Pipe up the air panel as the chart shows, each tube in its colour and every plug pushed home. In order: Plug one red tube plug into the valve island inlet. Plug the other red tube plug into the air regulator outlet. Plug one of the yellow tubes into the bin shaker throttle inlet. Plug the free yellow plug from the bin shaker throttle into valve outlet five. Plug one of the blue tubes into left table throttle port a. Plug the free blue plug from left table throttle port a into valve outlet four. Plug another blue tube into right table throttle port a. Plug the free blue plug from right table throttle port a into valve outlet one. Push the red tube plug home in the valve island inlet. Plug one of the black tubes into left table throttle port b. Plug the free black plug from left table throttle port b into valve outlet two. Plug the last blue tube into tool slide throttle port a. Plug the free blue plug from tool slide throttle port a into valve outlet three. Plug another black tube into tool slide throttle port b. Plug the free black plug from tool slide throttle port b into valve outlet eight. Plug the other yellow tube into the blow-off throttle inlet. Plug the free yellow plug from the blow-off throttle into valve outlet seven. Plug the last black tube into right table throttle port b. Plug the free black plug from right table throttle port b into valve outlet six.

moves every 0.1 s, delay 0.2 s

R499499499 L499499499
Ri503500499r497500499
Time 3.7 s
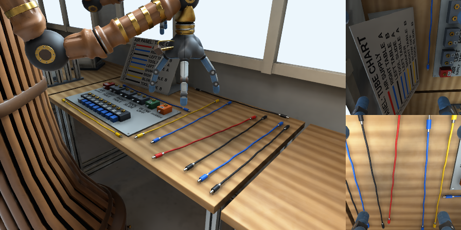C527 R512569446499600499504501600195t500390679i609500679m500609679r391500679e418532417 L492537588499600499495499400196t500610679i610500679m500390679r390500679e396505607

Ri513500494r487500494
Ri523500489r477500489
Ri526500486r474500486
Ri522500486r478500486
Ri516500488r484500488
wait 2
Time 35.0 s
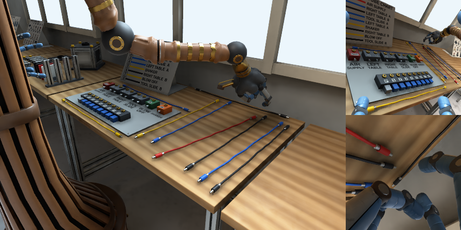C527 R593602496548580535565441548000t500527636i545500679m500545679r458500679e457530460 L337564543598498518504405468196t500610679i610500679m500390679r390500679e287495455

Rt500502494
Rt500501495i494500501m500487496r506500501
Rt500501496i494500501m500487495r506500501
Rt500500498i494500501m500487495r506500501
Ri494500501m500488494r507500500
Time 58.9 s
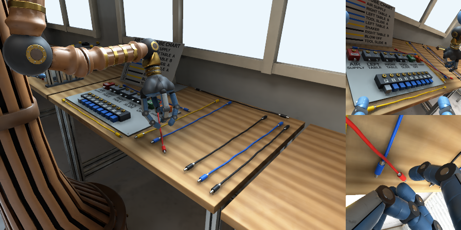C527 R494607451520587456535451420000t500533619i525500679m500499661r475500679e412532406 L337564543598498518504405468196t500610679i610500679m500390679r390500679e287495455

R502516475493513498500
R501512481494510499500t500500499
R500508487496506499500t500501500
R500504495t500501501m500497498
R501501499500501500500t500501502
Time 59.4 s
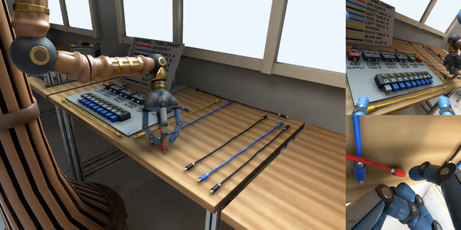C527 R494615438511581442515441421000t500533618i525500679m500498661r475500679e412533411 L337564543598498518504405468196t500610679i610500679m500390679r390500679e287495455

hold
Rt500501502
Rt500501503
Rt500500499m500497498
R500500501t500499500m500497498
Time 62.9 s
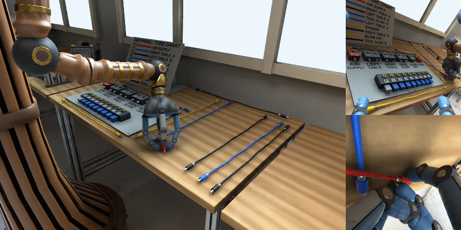C527 R494620437510580441514441421000t500534619i520500679m500499661r480500679e412534413 L337564543598498518504405468196t500610679i610500679m500390679r390500679e287495455

Ri498500500m500497498r502500500
Rt500500499
Rt500501500i498500500m500497498r502500500
Rt500501501
Rt500501502i498500500r502500500
hold
R501500501t500501502i498500500r502500500
Rt500501503
Rt500500499i498500500m500497498r502500500
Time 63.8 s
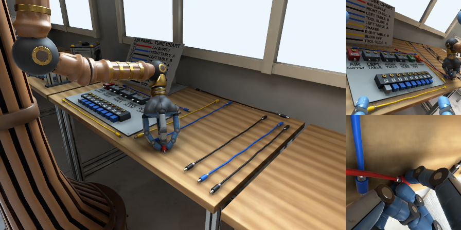C527 R494620437510580441514441421000t500533618i517500679m500498661r483500679e412534413 L337564543598498518504405468196t500610679i610500679m500390679r390500679e287495455

Rt500499500m500497498
Ri498500500m500497498r502500500
Rt500500499
R501500501t500501500m500497498r502500500
Ri498499500e503500498
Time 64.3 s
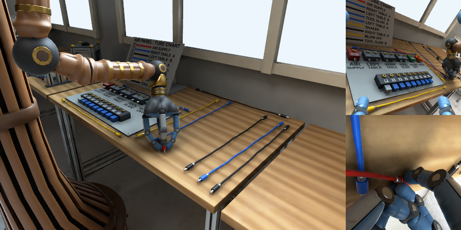C527 R494620437510580441514441421000t500532618i515500680m500498661r485500679e413534413 L337564543598498518504405468196t500610679i610500679m500390679r390500679e287495455

Rt500501502
R500500500r502499500
Rt500501502i497498499
R500500500t500501503i496498498
R500499500t500500499m500497498r503499499
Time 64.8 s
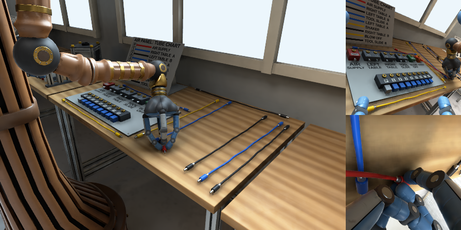C527 R494620437510580441514441421000t500533618i514500680m500498661r485500680e413534412 L337564543598498518504405468196t500610679i610500679m500390679r390500679e287495455

R500498500t500499500m500497498r504499498
R500496501i496500498r504500498
R500493501t500500499i496501498r504501498
R500492500t500501500i496502498r504502498
R500493500i496503498m500497498r504503498
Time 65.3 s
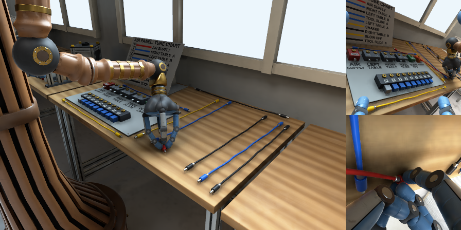C527 R494619437510581442514441421000t500532618i514499680m500498661r486499680e413534412 L337564543598498518504405468196t500610679i610500679m500390679r390500679e287495455

R501493501t500501502r504502498
R501493501
R500494500
R500496500
hold
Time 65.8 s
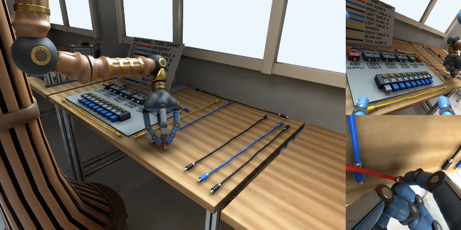C527 R494615437510581442514441421000t500533618i514502680m500498661r486502680e412533411 L337564543598498518504405468196t500610679i610500679m500390679r390500679e287495455

R501499500
hold
hold
R500500501
hold
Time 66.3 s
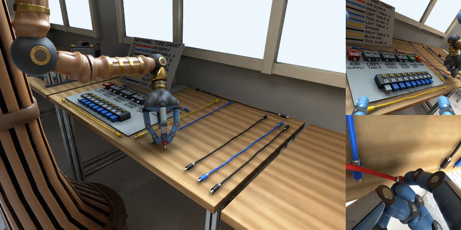C527 R494614437510580442514441421000t500533618i514502680m500498661r486502680e412533411 L337564543598498518504405468196t500610679i610500679m500390679r390500679e287495455

hold
hold
hold
hold
hold
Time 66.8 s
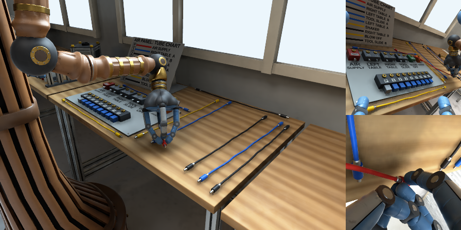C527 R494614437510580441514441421000t500533618i514502680m500498661r486502680e412533411 L337564543598498518504405468196t500610679i610500679m500390679r390500679e287495455

hold
hold
hold
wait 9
R499494506502499500500
R497488513504497501500
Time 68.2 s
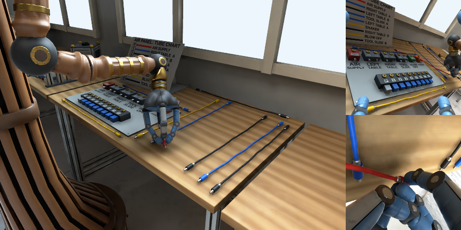C527 R494614437510580441514441421000t500533618i514502680m500498661r486502680e412533411 L337564543598498518504405468196t500610679i610500679m500390679r390500679e287495455

R494483519507496502500
R493479524509495502500
R492478526510495502500
R491480526510495503500
R490482526509495503500e499498494
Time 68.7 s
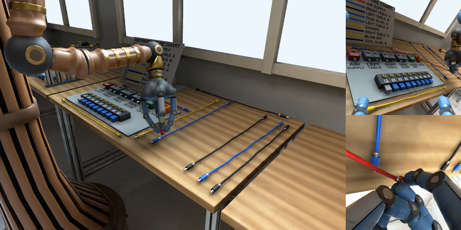C527 R492606447512587452520451415000t500533619i514502680m500498661r486502680e410532409 L337564543598498518504405468196t500610679i610500679m500390679r390500679e287495455

R489483526509494503500t500500499i496498498m500497498r504498498
R487485526510494504500i497498499r503498499
R485488525511495504500t500500501i497498499
R482491525511495504500t500501502r503500499
R480493524510494505500r502500499
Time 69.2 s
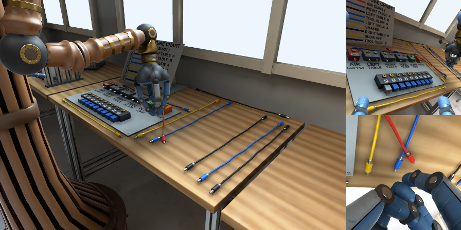C527 R485597462511595470532468411000t500533618i510500678m500498660r490500678e409531406 L337564543598498518504405468196t500610679i610500679m500390679r390500679e287495455

R479494524511494506500t500501502
R479495524511494506500e496497492
R477496525512494506500t500500499
R476496526512494506500t500499500
R476496527512494507500t500500499
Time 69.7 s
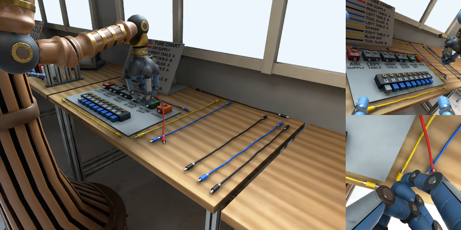C527 R473593476505599491544490411000t500533619i509500678m500498661r491500678e405530402 L337564543598498518504405468196t500610679i610500679m500390679r390500679e287495455

R476496528512493508500
R476497529512493508500t500501500e499499497
R476497529512494508500t500501501
R475498528512494508500t500501502
R474499526512494508500
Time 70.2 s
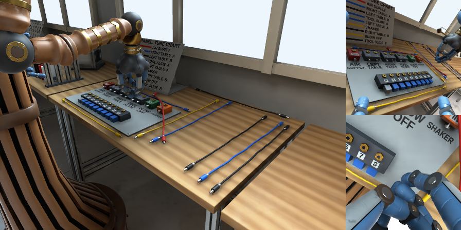C527 R460591491492599513554515417000t500533618i509500678m500497660r491500678e403529400 L337564543598498518504405468196t500610679i610500679m500390679r390500679e287495455

R474499526511494508500t500501502
R474499527510494509500t500501502
R475500527510495509500t500500499
R476501527510496508500t500499500e503502503
R475502527509496508500
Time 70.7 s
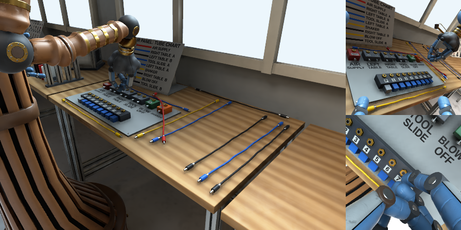C527 R445589507476592530559539429000t500533619i509500678m500498661r491500678e402529401 L337564543598498518504405468196t500610679i610500679m500390679r390500679e287495455

R475502526508496508500t500500499
R475502525508496507500t500501500
R474502525508497507500
R473502525508498508500t500501502
R471503524508498508500t500501502
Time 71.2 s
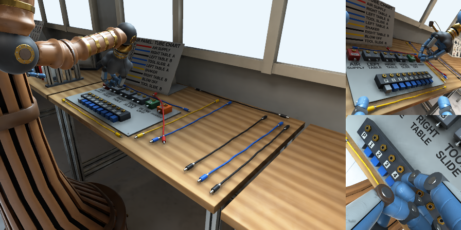C527 R430590521461582541558557441000t500533618i509500678m500497660r491500678e404530404 L337564543598498518504405468196t500610679i610500679m500390679r390500679e287495455

R469505524507497507500t500501502
R468507524507497507500t500501502
R469507523507498507500t500500499
R470506521506499507500t500499500e505501505
R472505519505499506500t500500499
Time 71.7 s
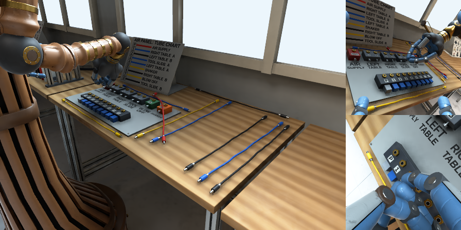C527 R413591535449571549552571452000t500533618i509500678m500498661r491500678e404531408 L337564543598498518504405468196t500610679i610500679m500390679r390500679e287495455

R475506517505499505500
R479507515504499504500t500501500
R482507513503499503500t500501501
R488507510t500501502
R491508507501500501500
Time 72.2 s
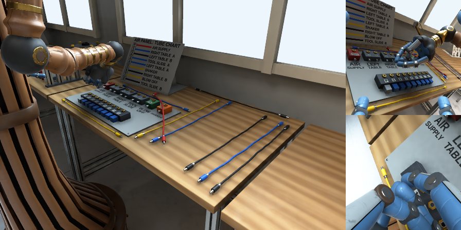C527 R399594545441561553546579460000t500533618i509500678m500497660r491500678e406532411 L337564543598498518504405468196t500610679i610500679m500390679r390500679e287495455

R494510506t500501502
R495512505t500501502
R498510503t500500499
R500507501t500499500
hold
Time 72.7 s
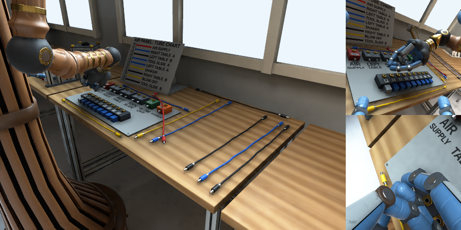C527 R394599549440560554545580461000t500533618i509500678m500498661r491500678e408533415 L337564543598498518504405468196t500610679i610500679m500390679r390500679e287495455

Rt500500499
Rt500501500
Rt500501501
R502499499t500502504m500492495
R507495495498501498500
R513490490496501496500
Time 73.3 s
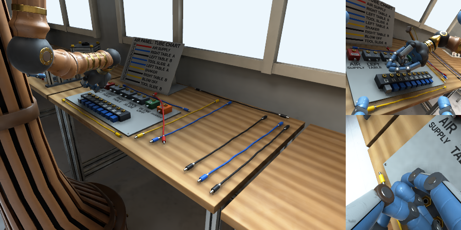C527 R394601549440560554545580461000t500533618i509500678m500497660r491500678e408534415 L337564543598498518504405468196t500610679i610500679m500390679r390500679e287495455

R520484485494502494500m500492494
R525480482493502492500t500501501
R527478480492502491500t500501500
R527479481492502492500
R522484484494502494500t500501501
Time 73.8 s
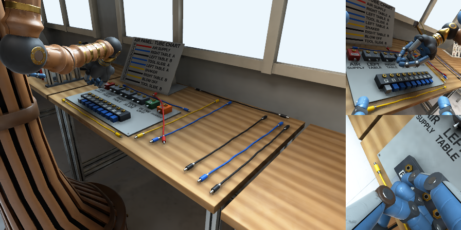C527 R404593541449570549552571452000t500533619i509500678m500497660r491500678e406532410 L337564543598498518504405468196t500610679i610500679m500390679r390500679e287495455

R515489489495501496500t500501502
R508495495497500498500t500501503
R503499499t500501504
hold
hold
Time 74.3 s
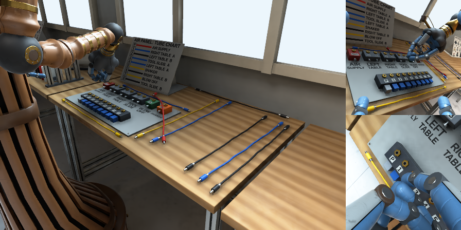C527 R412587535456578544556562445000t500533618i509500678m500497660r491500678e404531408 L337564543598498518504405468196t500610679i610500679m500390679r390500679e287495455

Rt500501501i506500501m500495500r494500501
Rt500501500m500511508
Ri506500501m500510506r494500501
Rt500501501i506500501m500508504r494500501
Rt500500502i506500500m500509504r494500500
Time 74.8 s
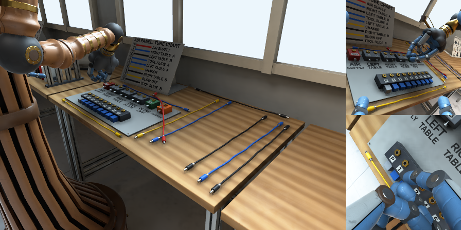C527 R412587535456578544556562445000t500534619i514500679m500502665r486500679e404531408 L337564543598498518504405468196t500610679i610500679m500390679r390500679e287495455

Rt500500503i506500500m500509505r494500500
Ri506500500m500509504r494500500
Ri506500500m500509503r494500500
Ri506500500m500509503r494500500
Rt500500499i506500500m500509503r494500500
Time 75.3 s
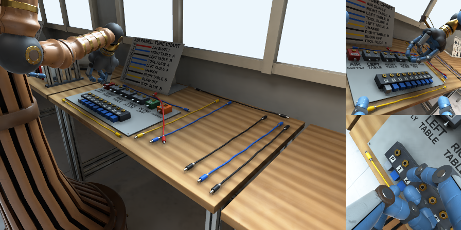C527 R412587535456578544556562445000t500534622i521500679m500515671r478500679e404531408 L337564543598498518504405468196t500610679i610500679m500390679r390500679e287495455

Rt500500498i506500500m500509503r494500500
Ri506500500m500509503r494500500
R502500499i506500499m500509503r494500499
R507498493499500498500t500500501i506500499m500509502r494500499
R514497487497501497500t500500502i506500499m500509502r494500499
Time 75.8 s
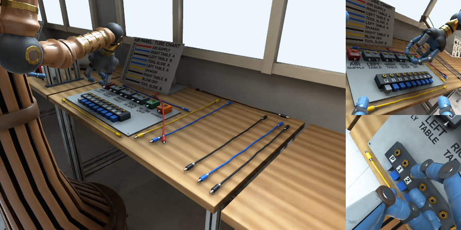C527 R412587535456578544556562445000t500534620i530500679m500528675r470500679e404531408 L337564543598498518504405468196t500610679i610500679m500390679r390500679e287495455

R521497480496502496500i507500500m500509501r493500500
R527497475495502495500i508500501m500509502r492500501e500497490
R529497473494502495500i509500501m500509501r491500501
R530498473494502495500m500510501
R530498473494501495500m500509501
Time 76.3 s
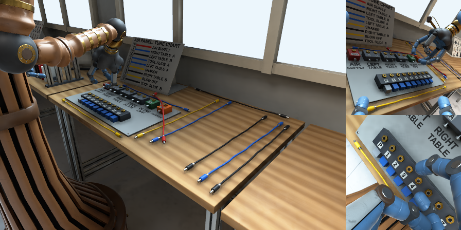C527 R422586525463584540558555440000t500534622i539500678m500541678r460500678e403530404 L337564543598498518504405468196t500610679i610500679m500390679r390500679e287495455

R530498473494501494500m500509501
R529497475494502494500m500507501
R528496476494502495500m500505500
R528496475493502495500
R527497475493502495500e504500497
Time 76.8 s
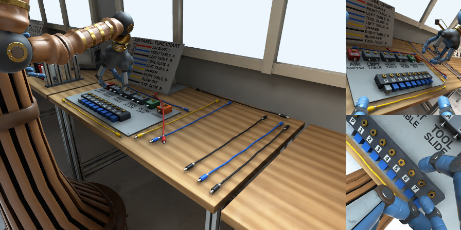C527 R438584510473591532561542433000t500534622i545500679m500553679r455500679e402528401 L337564543598498518504405468196t500610679i610500679m500390679r390500679e287495455

R522498480495501496500
R516499486497501497500
R508500493t500500501
hold
R500500501499500500500t500500499
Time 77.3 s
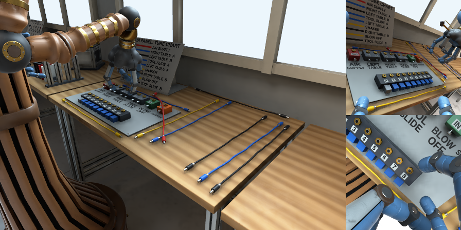C527 R450583499480595526561533428001t500534622i545500679m500555679r455500679e402528399 L337564543598498518504405468196t500610679i610500679m500390679r390500679e287495455

Rt500500499
hold
Rt500495516
Rt500489524
Rt500488524
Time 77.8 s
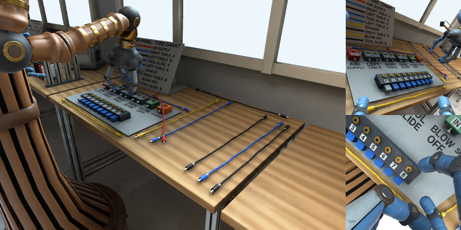C527 R450583499480595525561532428001t500534622i545500679m500555679r455500679e402528399 L337564543598498518504405468196t500610679i610500679m500390679r390500679e287495455

Rt500488515
Rt500489510
Rt500489508
R501500500t500488508
Rt500489507
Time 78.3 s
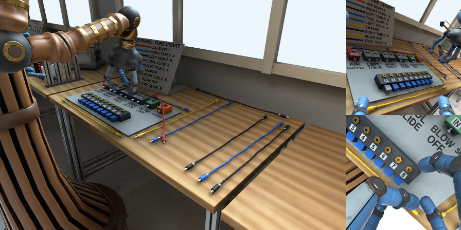C527 R450583499480595525561532428018t500517651i545500679m500555679r455500679e402528399 L337564543598498518504405468196t500610679i610500679m500390679r390500679e287495455

Rt500491504
Rt500491503
Rt500491503
Rt500491503
Rt500491503
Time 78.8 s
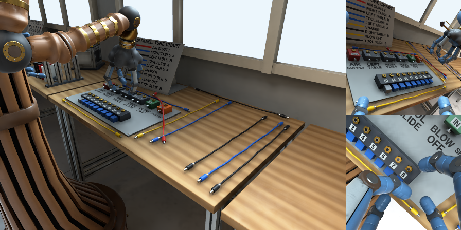C527 R450583499480595525561532428034t500501660i545500679m500555679r455500679e402528399 L337564543598498518504405468196t500610679i610500679m500390679r390500679e287495455

R502500500t500491503
R507500495498501498500t500491502
R515501488496502497500t500491502
R522501481495503496500t500491502
R528501476493504495500t500491502
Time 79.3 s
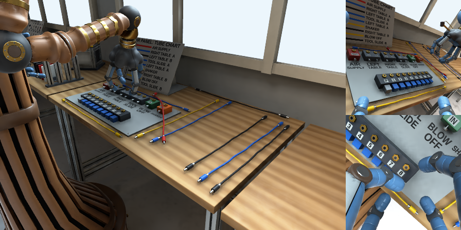C527 R452583497482596523561529427048t500487664i545500679m500555679r455500679e402528399 L337564543598498518504405468196t500610679i610500679m500390679r390500679e287495455

R530500475492505494500t500491501
R532500475492505494500t500481509e506501501
R531500475492504494500t500476511
R531500476492504495500t500476510
R531499476492505495500t500481505
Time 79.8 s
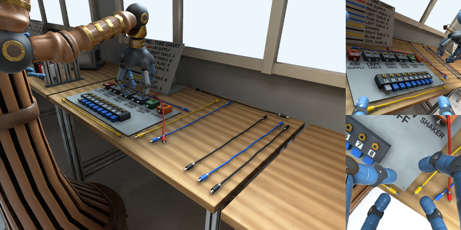C527 R467583483492599512557514419067t500469671i545500679m500555679r455500679e403528400 L337564543598498518504405468196t500610679i610500679m500390679r390500679e287495455

R530498477492505494500
R523499482493503495500
R515501487495502497500
R508501494
R503500498
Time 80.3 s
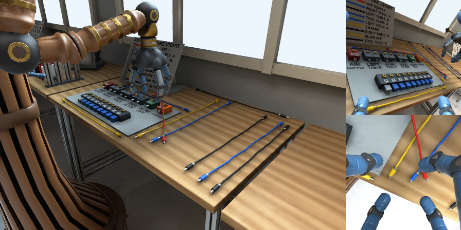C527 R482583471501600499552499414090t500445679i545500679m500555679r455500679e406530402 L337564543598498518504405468196t500610679i610500679m500390679r390500679e287495455

hold
hold
Ri494500501
hold
Ri487500496
Ri487500495
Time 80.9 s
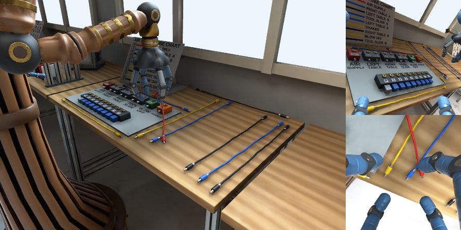C527 R483583470502600498551497414090t500445679i543500680m500555679r455500679e406530403 L337564543598498518504405468196t500610679i610500679m500390679r390500679e287495455

Ri487500495
Ri488500494
Ri488500494
Ri488500494
Ri489500493
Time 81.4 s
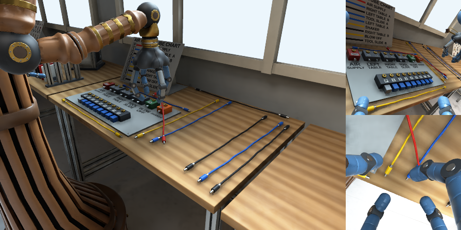C527 R483583470502600498551497414090t500445679i525500673m500555679r455500679e406530403 L337564543598498518504405468196t500610679i610500679m500390679r390500679e287495455

Ri489500493
Ri489500492
Ri490500492
Ri490500492
R500500501500496500500i490500491e504499496
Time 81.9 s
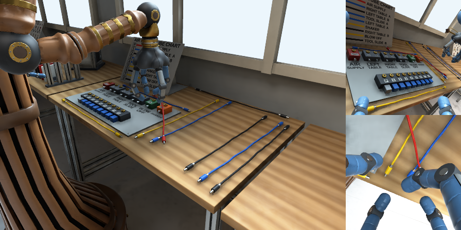C527 R483583470502600498551497414090t500445679i508500663m500555679r455500679e406530403 L337564543598498518504405468196t500610679i610500679m500390679r390500679e287495455

R500500501500492500500i491500491
R500500500500488500500i491500491
R501500500499485500500i492500491
R501500500499483501500i492500490
R501500500500482501500i493500490
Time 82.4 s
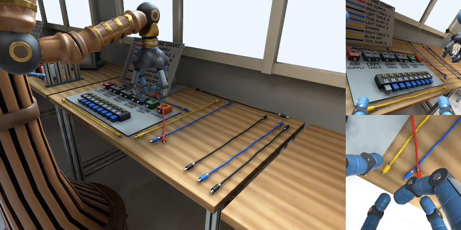C527 R483583469502600498562497422090t500445679i494500650m500555679r455500679e407529401 L337564543598498518504405468196t500610679i610500679m500390679r390500679e287495455

R500500500500483501500i493500490
R500500500500483500500i493500490
R500500501500483500500i494500490e509497491
R500500501499483500500i494500489
R500500501499483501500i495500489
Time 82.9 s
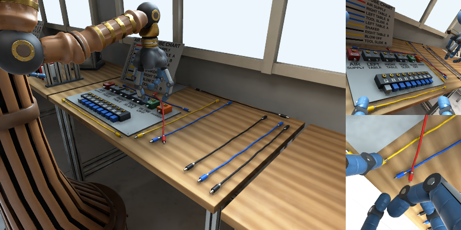C527 R483583469502600498585498447090t500445679i484500635m500555679r455500679e410529398 L337564543598498518504405468196t500610679i610500679m500390679r390500679e287495455

R501500500500483501500i495500489
R501500500500483501500i496500489
R500500501500483500500i496500490
R500500501500483500500
R500500500499484501500e510496491
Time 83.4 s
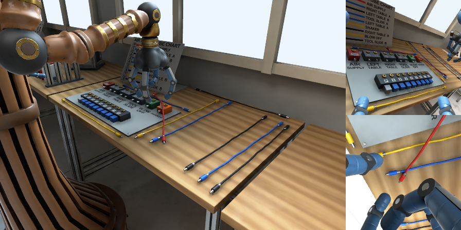C527 R483583469501600498597498477090t500445679i476500619m500555679r455500679e415527394 L337564543598498518504405468196t500610679i610500679m500390679r390500679e287495455

R500500500499483501500
R501500500500483500500
R500500501500483500500
R500500501500483501500
R500500501500483501500
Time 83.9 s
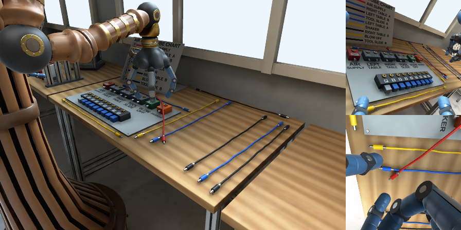C527 R483583469502600497600499509090t500445679i474500614m500555679r455500679e420525389 L337564543598498518504405468196t500610679i610500679m500390679r390500679e287495455

R501501500500483500500
R501500500499483500500e513496491
R500500500499484501500
R500500501500488501500
R500499501500492500500
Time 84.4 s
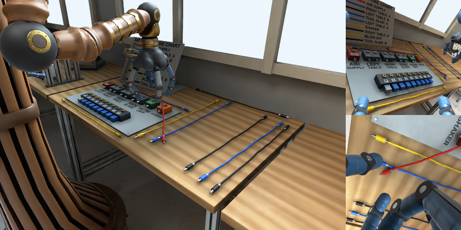C527 R483583468501600497591500541090t500445679i474500614m500555679r455500679e425523385 L337564543598498518504405468196t500610679i610500679m500390679r390500679e287495455

R500499501500495500500
hold
hold
Rr506500501
hold
Rr513500496
